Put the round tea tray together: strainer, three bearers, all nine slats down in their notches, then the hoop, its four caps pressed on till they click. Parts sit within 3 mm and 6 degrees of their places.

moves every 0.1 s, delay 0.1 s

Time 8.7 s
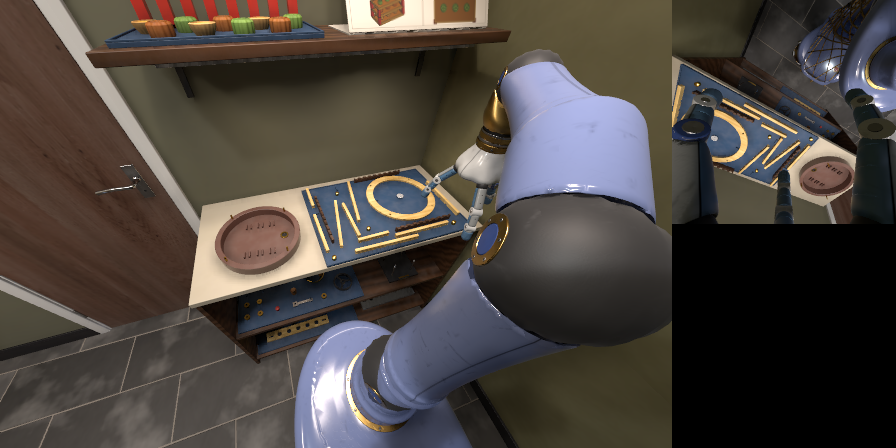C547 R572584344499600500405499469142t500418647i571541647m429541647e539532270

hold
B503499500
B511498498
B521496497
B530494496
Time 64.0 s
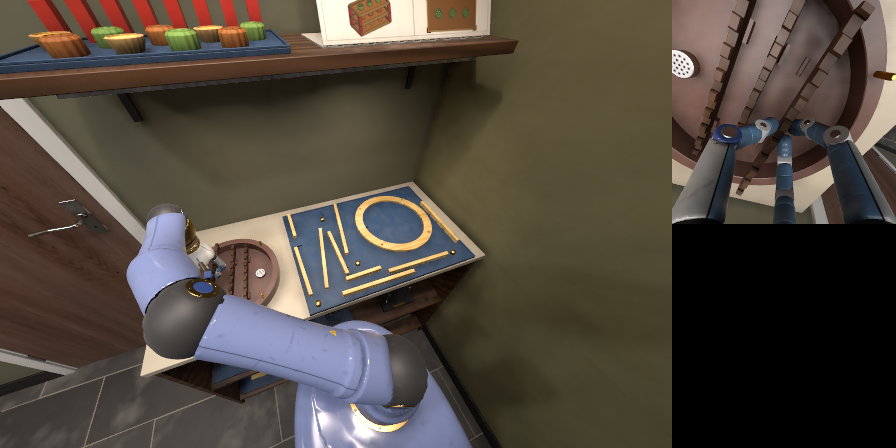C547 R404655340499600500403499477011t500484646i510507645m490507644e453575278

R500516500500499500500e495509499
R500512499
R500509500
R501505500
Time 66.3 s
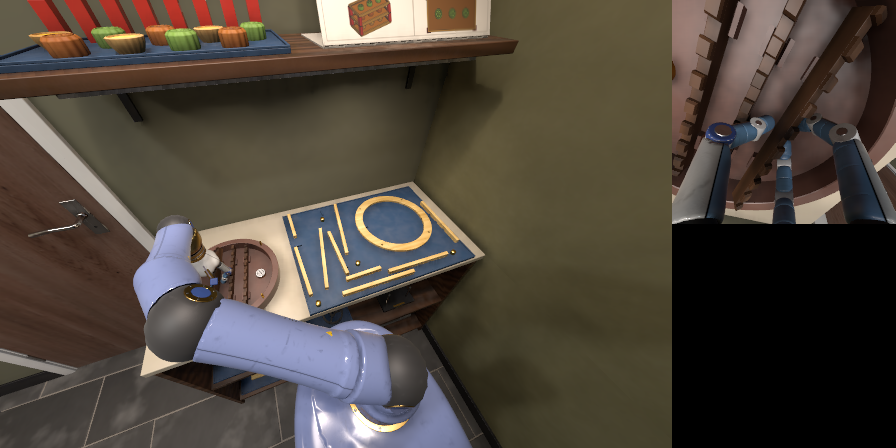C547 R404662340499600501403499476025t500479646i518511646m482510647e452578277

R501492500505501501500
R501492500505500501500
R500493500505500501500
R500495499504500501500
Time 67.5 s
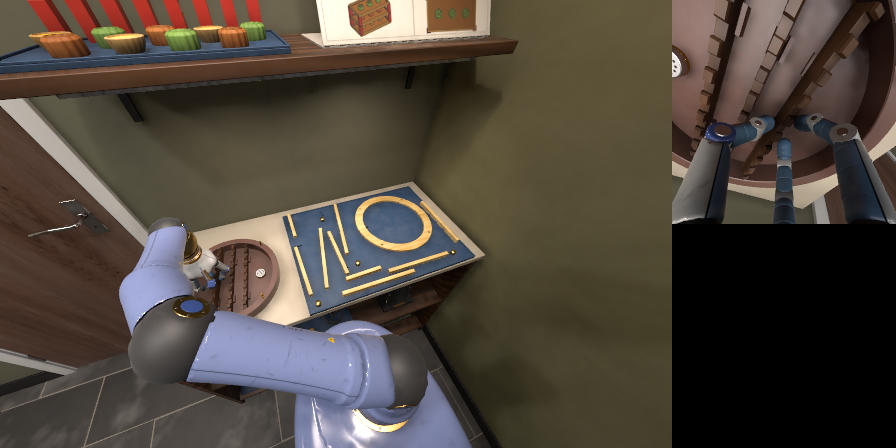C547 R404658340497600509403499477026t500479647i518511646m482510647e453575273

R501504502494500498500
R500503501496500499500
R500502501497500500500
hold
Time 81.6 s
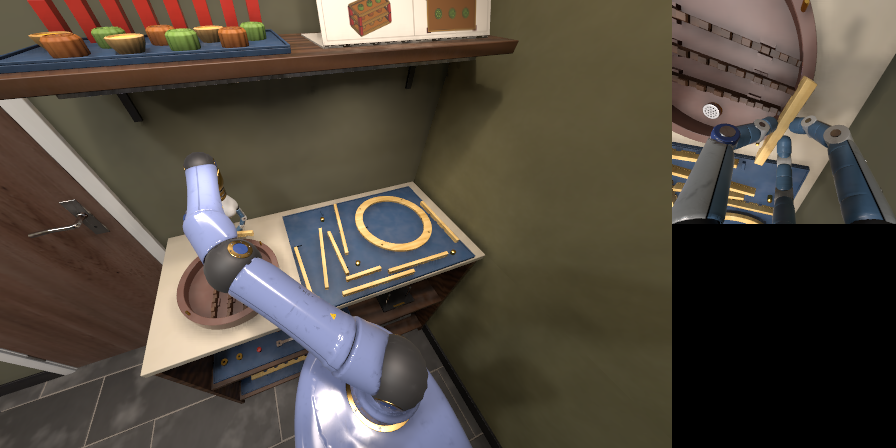C547 R413640374500600501487499599015t500483646i513508646m487508646e456587304

R486515491499489500500
R493514497500495501500
R497508498
R500502499
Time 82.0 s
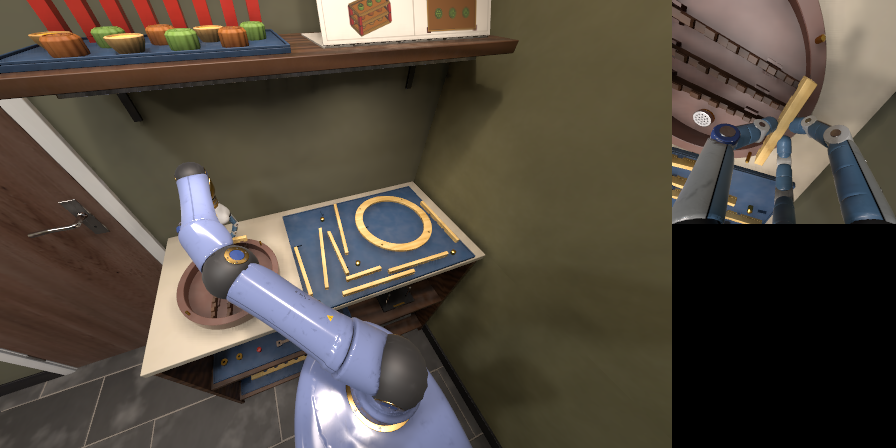C547 R409645371500600501477499597015t500483646i513508646m487508646e454590303

R501500500500500500500
hold
hold
R501507501
R501514501500501500500
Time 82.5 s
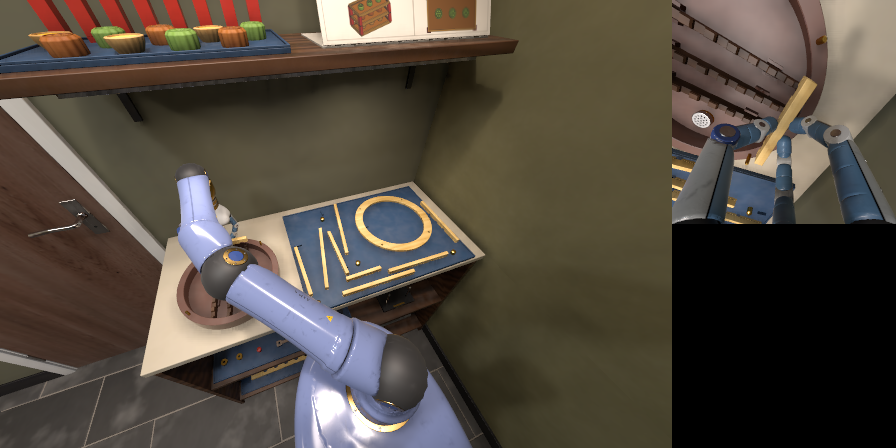C547 R409646371500600501477499597015t500483646i513508646m487508646e454590303

R500518501
R500518501500501500500
R501516500
R501512500
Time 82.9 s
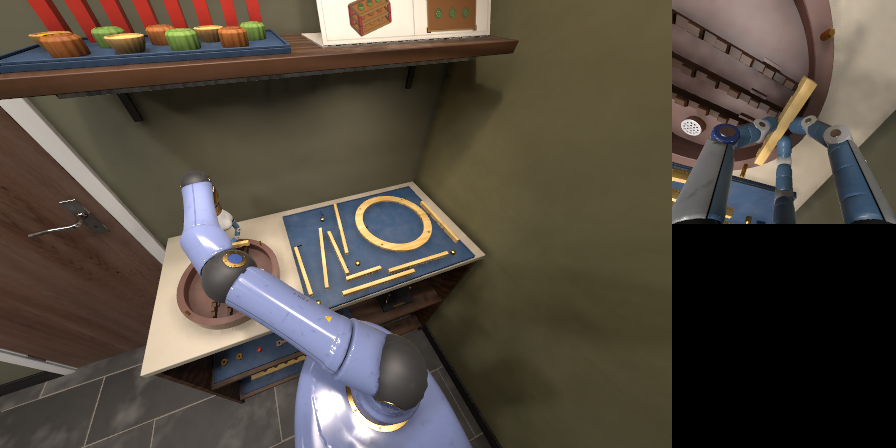C547 R409653372500600500478500598015t500483646i513508646m487508646e453593303

R500507500
R500504500
R500502500
hold
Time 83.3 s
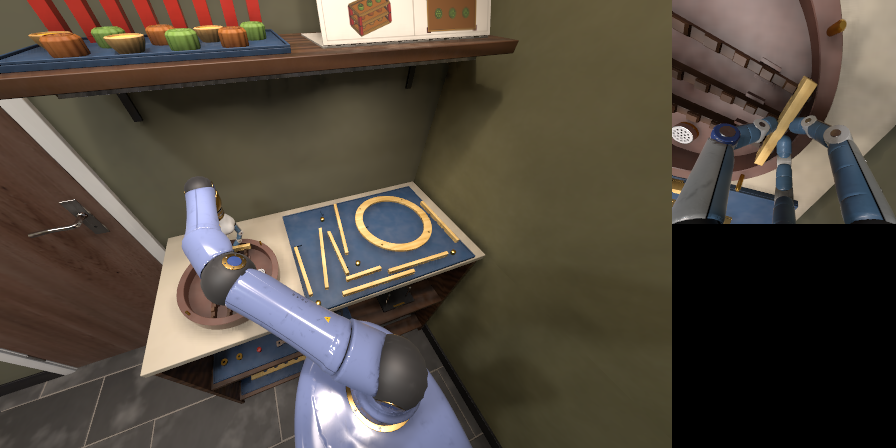C547 R409656371500600500478499598015t500483646i513508646m487508646e452593302

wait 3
Rt500502500i500499500m500499500
Rt500500499i499500500m501500500
Rt500499500i501500500m499500500
Rt500498500i502501500m498501500
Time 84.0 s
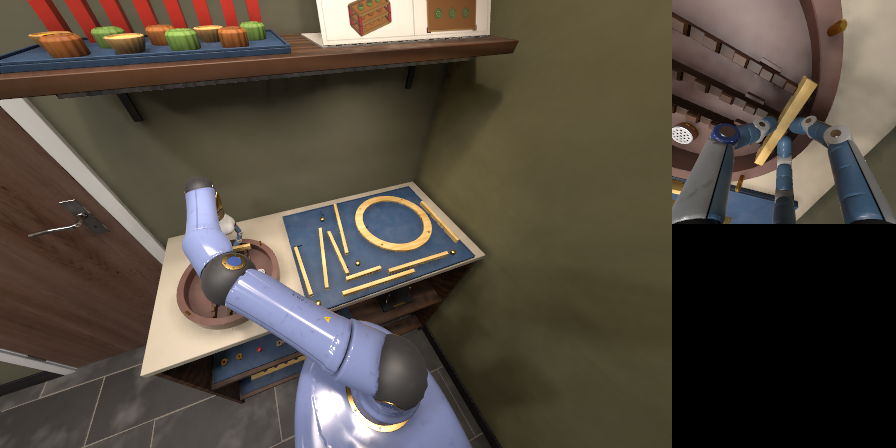C547 R409656371500600500478499598016t500482646i513508646m487509646e453593302

Rt500497500i503501500m497501500
Rt500497500i503501500m497501500
Rt500497500i503501500m497501500
Ri503502500m497502500
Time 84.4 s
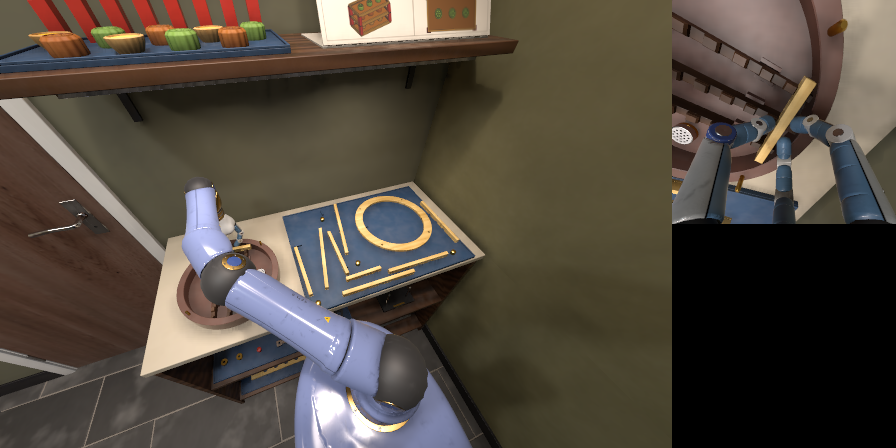C547 R409656371500600501478499598021t500479646i515509646m484509646e452593302

R500496500
R501487500500501500500
R507480499500506500500t500501500i502502500
R516477496500513500500i501501500e499486486
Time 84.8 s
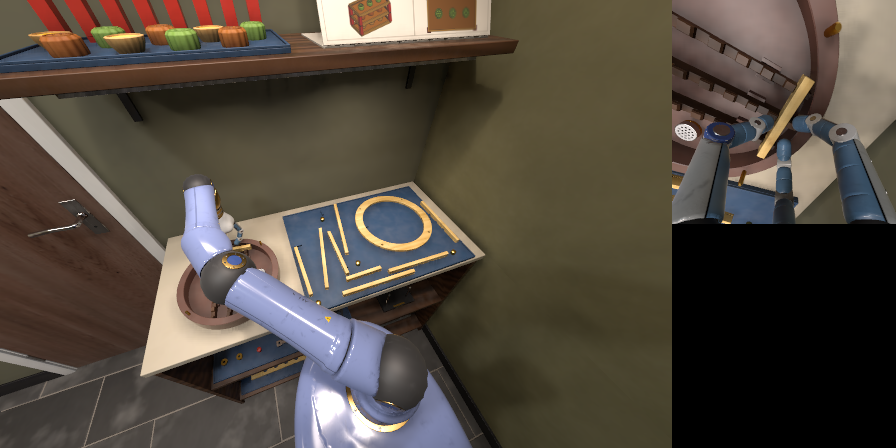C547 R410652371500600501481499598026t500478646i517510646m482511646e453591302

R524481493500517500500m500500501
R528486491500519500500t500500501i501500501
R532490491500519499500m500500501
R533493491500519499500t500499500
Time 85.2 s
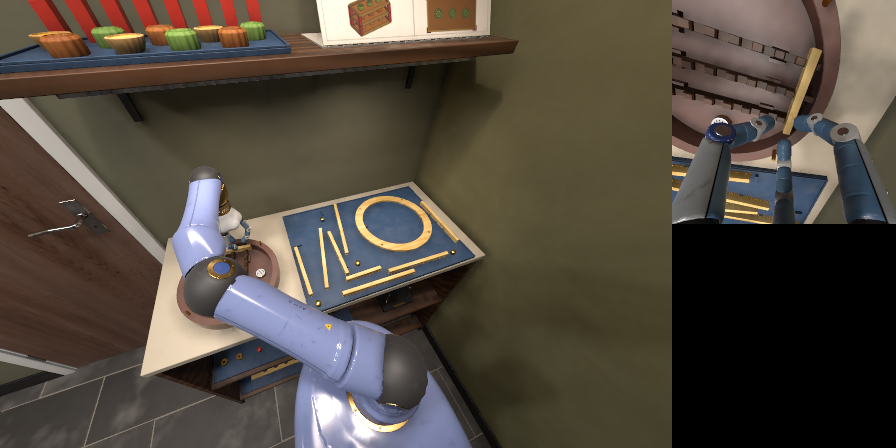C547 R422646368499600501507499600027t500479647i519511647m482511647e452584292

R532496490499519499500
R532497490499520499500
R533498490500520499500e499494482
R533498490500519499500e499496483
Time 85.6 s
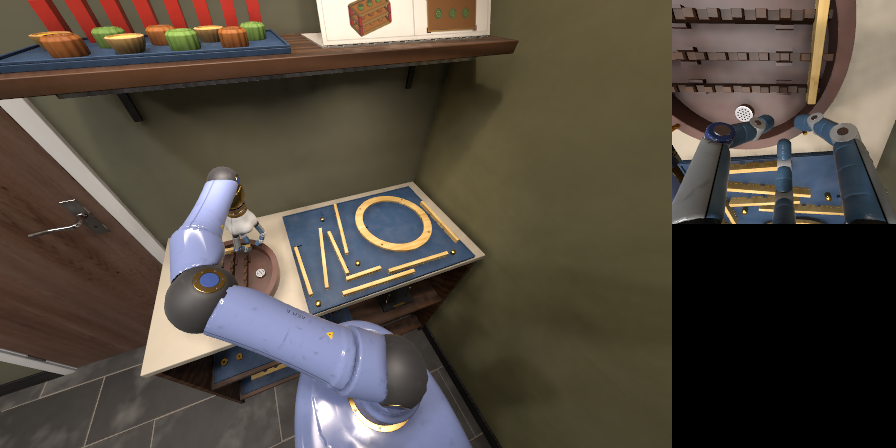C547 R435644364499600501535500594027t500478646i519511647m482511647e453579284

R532499490500519499500
R532500491499519499500
R533501491499519499500
R534501491500519499500
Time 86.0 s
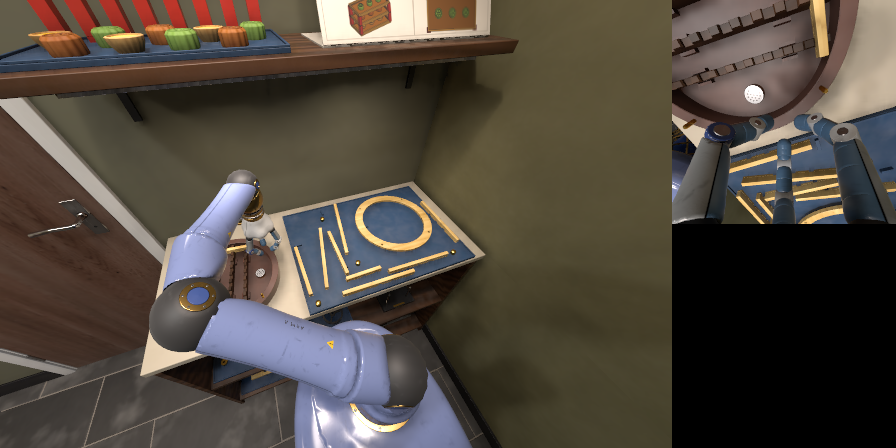C547 R448644360499600500559500581027t500478646i519511647m482511647e453576279

R533501491500519499500e499500490
R532502491500520499500
R531504491499520499500
R532504490499519499500
